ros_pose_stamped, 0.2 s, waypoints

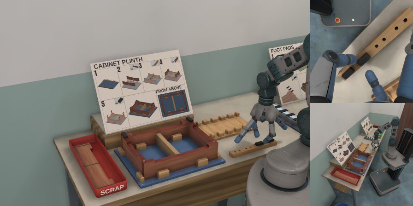R 154 -306 41, 0 0 -100, 69 -73 0, 33, tips 0 -26 157, 124 0 138, 0 26 157, -124 0 139. Base. Camera 140 1167 885, 28 -85 -44, -95 -31 -1
pose: {position: {x: 0.1539, y: -0.3057, z: 0.0408}, orientation: {x: -0.929, y: -0.369, z: 0.001, w: 0.001}}
gripper: {position: 0.0329}
thumb: {thumb_x: 0.0000, thumb_y: -0.0262, thumb_z: 0.1572}
index: {index_x: 0.1243, index_y: 0.0000, index_z: 0.1378}
middle: {middle_x: 0.0000, middle_y: 0.0257, middle_z: 0.1574}
ring: {ring_x: -0.1236, ring_y: 0.0000, ring_z: 0.1385}
base: {forward: 0.0000, left: 0.0000, turn_left: 0.000}

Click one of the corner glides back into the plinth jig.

pose: {position: {x: 0.1543, y: -0.3033, z: 0.0248}, orientation: {x: -0.929, y: -0.369, z: 0.001, w: 0.001}}
gripper: {position: 0.0334}
thumb: {thumb_x: 0.0000, thumb_y: -0.0265, thumb_z: 0.1573}
index: {index_x: 0.1232, index_y: 0.0000, index_z: 0.1383}
middle: {middle_x: 0.0000, middle_y: 0.0261, middle_z: 0.1575}
ring: {ring_x: -0.1239, ring_y: 0.0000, ring_z: 0.1382}
base: {forward: 0.0006, left: 0.0000, turn_left: 0.000}
